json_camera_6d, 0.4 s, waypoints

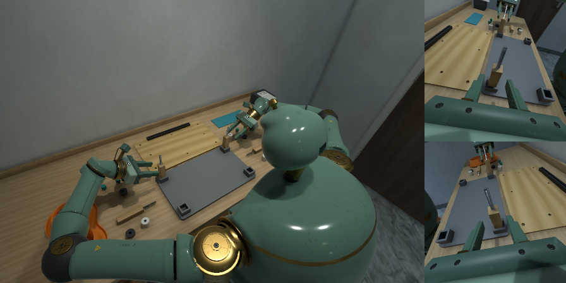R 101 -36 1051, -73 67 -8, -59 -58 57, 48. L -239 109 850, 66 8 75, 58 58 -57, 45. Base. Camera 772, 8 -74 -67
{"right": {"position": [0.101, -0.036, 1.051], "rotation": [-0.340, -0.463, -0.819, -0.588, -0.575, 0.569], "gripper": 0.048}, "left": {"position": [-0.239, 0.109, 0.850], "rotation": [0.475, -0.814, -0.335, 0.583, 0.576, -0.573], "gripper": 0.045}, "base": [0.000, 0.000, 0.000]}

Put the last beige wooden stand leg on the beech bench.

{"right": {"position": [0.101, -0.035, 1.051], "rotation": [-0.334, -0.470, -0.817, -0.588, -0.574, 0.571], "gripper": 0.046}, "left": {"position": [-0.238, 0.109, 0.851], "rotation": [0.469, -0.816, -0.338, 0.585, 0.574, -0.574], "gripper": 0.045}, "base": [0.000, 0.000, 0.000]}
